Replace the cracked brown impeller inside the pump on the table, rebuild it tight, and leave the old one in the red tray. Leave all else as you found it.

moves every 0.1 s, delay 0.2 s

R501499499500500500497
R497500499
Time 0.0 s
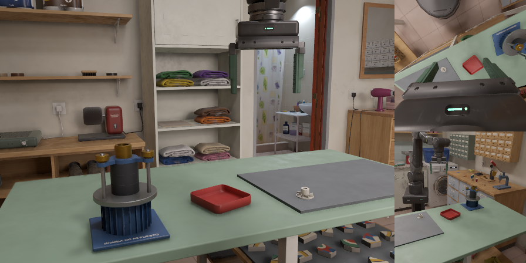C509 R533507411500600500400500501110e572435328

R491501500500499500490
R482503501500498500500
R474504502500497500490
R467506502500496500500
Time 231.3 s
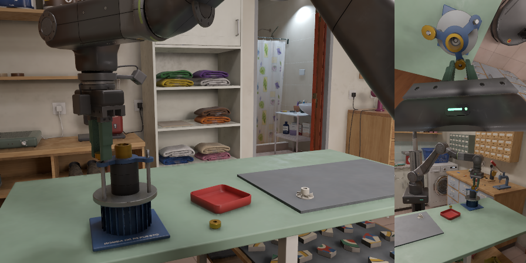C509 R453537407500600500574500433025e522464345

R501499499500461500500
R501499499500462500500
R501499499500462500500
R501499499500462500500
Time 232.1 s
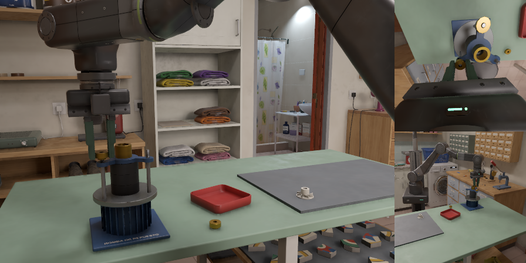C509 R454537407500600500588500548025e522465345

hold
R501499499500500500500
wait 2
R501498499
hold
R501498499
R501498499
R501497499
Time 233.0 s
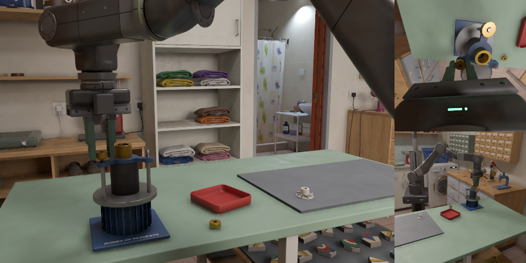C509 R454537407500600500586500552025e522465345

hold
R501498499
R501498499
R501497499
hold
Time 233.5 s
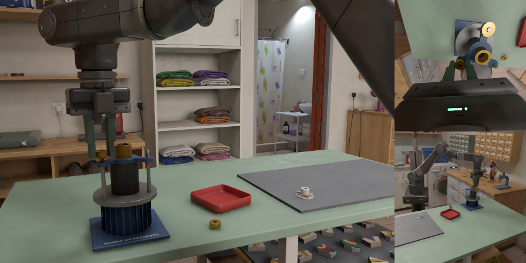C509 R454537407500600500586500552025e522464345

hold
hold
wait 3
R501493499
R502487499
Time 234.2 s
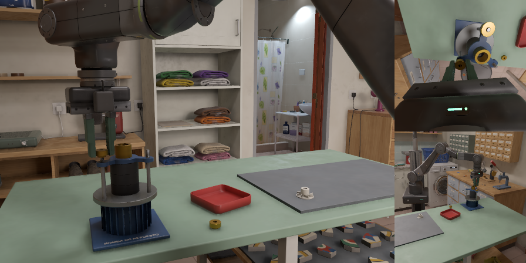C509 R454536407500600500586500552025e522464345

R503480498
R506476499500501500500
R519482503500507500500
R532491506500514500500
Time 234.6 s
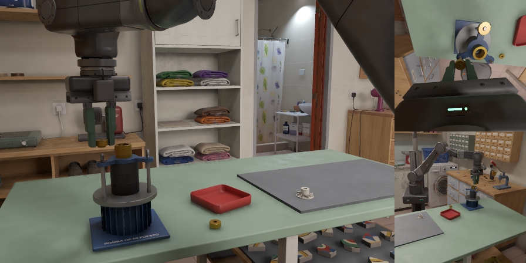C509 R455528406500600500586500551025e524463345

R539496508500517500500
R539499508500518500500
R538501509500518500500
R538501508500518499500
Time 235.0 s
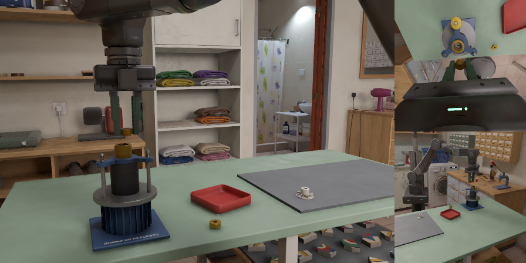C509 R470526410499600500596501529025e534455344

R539501507500518499500
R539501507500517500500
R538501507500517500500
R538501507500518499500
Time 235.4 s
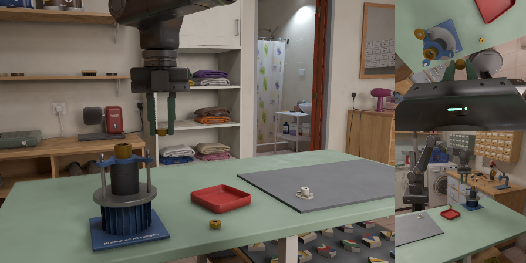C509 R487527414499600499600501501025e544449343

R538501507500518499500
R539502507500518500500
R538505507501518500500
R537510507501517500500
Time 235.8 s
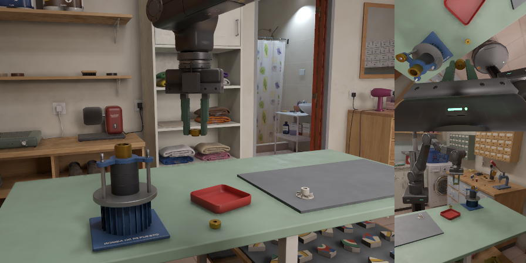C509 R503529418499600499596500473025e552445343

R533517506500517499500
R529524505500518499500
R523530504500518500500
R516533503500518500500
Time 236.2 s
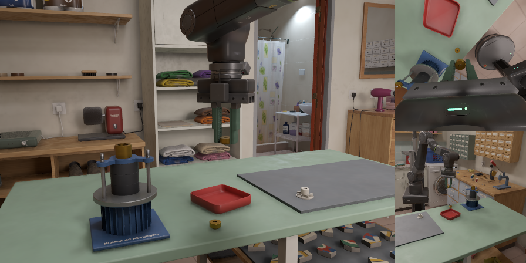C509 R516535421500600500587500451025e557444343

R509536501500518500500
R505538500500517500500
R503538499500517500500
R501538499501517500500
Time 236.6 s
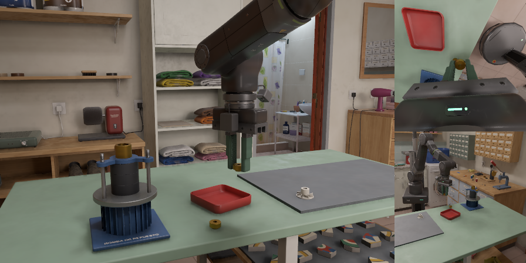C509 R522553422500600499568500427025e555447350

R501536499501514500500
R501532499500510500500
R500527499500505500500
R500521499
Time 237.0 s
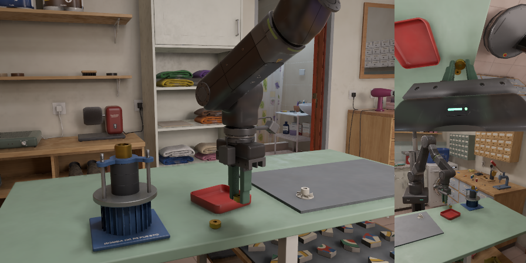C509 R522569422500600500551500414025e551452356

R501514499
R502508499
R501503499
hold
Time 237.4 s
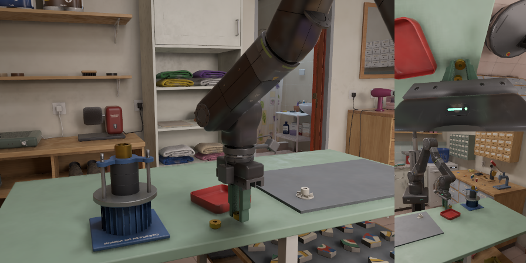C509 R522577422500600500550500413025e548455359

hold
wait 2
R501500499
R501502499
R502502499
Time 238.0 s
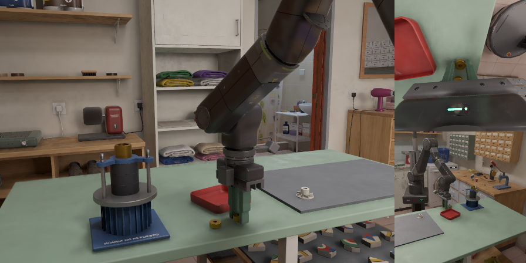C509 R522577422500600500550500413025e548456359

R502502499
R501502499
R501502499
R501499499
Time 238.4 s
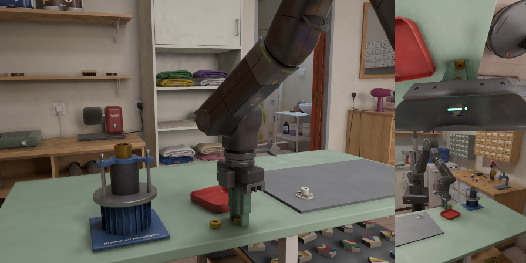C509 R523579422500600500550500413025e548456360

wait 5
R501499499500500500514
R501499499500500500512
hold
hold
hold
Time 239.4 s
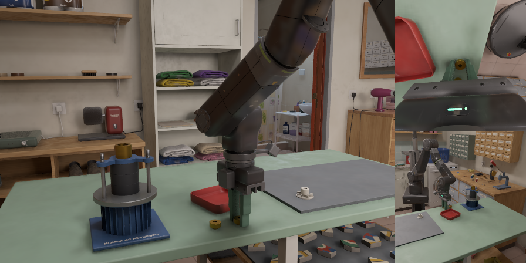C509 R523579422500600500550499413039e548456360

R501494499
R501487499
R501478498
R501469498500501501500
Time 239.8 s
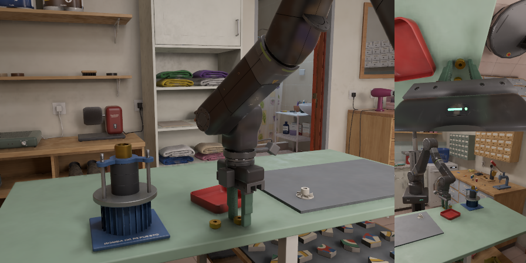C509 R523576422500600500550499413037e548455359

R501460499500506500500
R501453499500513500500
R500450499500517500500
R501450499500518500500
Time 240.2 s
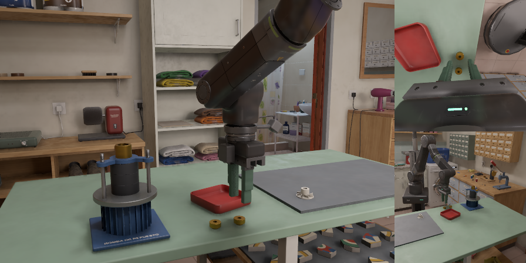C509 R522560422500600500541500409037e554449352

R498451500500518500500
R493452502500518500500
R484457503500518500500
R474465503500518500500
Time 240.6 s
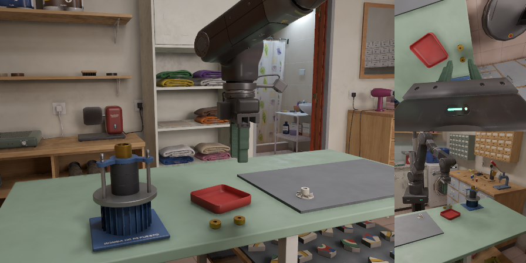C509 R521538423500600500514500401037e558444345

R464474504500517500500
R457482504500517500500
R453489504499518500500
R452495504500518501500
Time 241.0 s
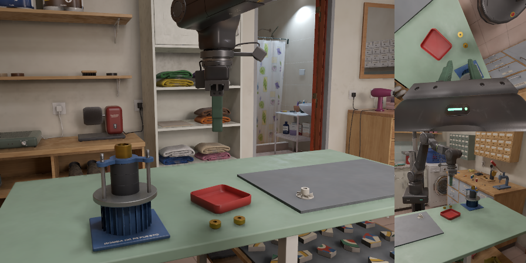C509 R505525425500600500486500401037e552447346

R452498504500518501500
R453499504500518500500
R452500505500518500500
R451499505500518501500
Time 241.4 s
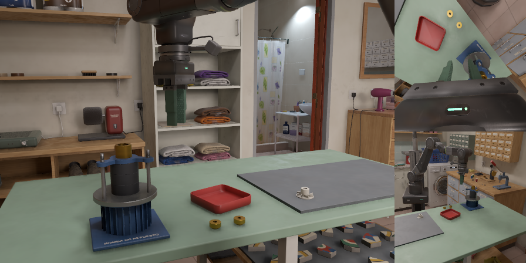C509 R486524426500600500462500407037e542454351

R453500505500515501500
R457503504501511501500
R468510502501507501500
R482516500
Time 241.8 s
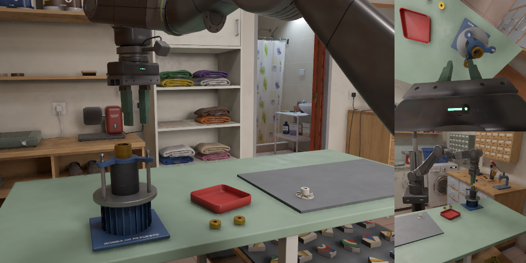C509 R462525429500600500439500421037e522473358

R492516500
R498512499
R501507499
hold
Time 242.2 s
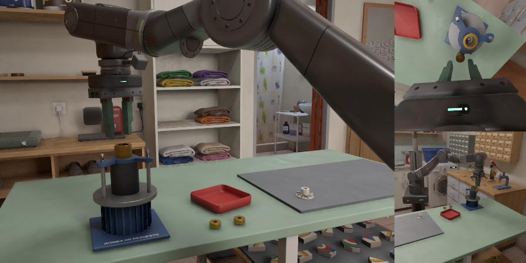C509 R457531430500600500437500422037e518478360

hold
R502503498
R503507497500500500503
R502508498
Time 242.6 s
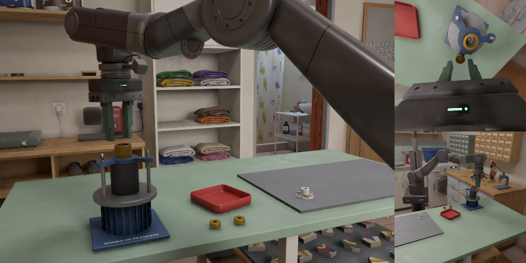C509 R457533430500600500437500422037e519478359

R502508498
R502508498
R502507498500500500497
R502504499
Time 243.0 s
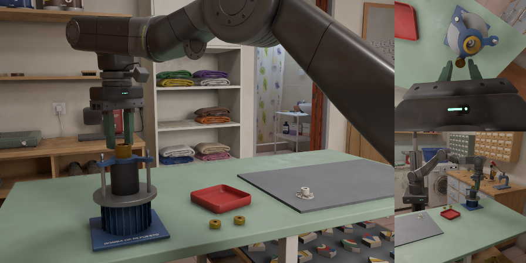C509 R457537429500600500437500422040e519477359

R502501499
hold
hold
hold
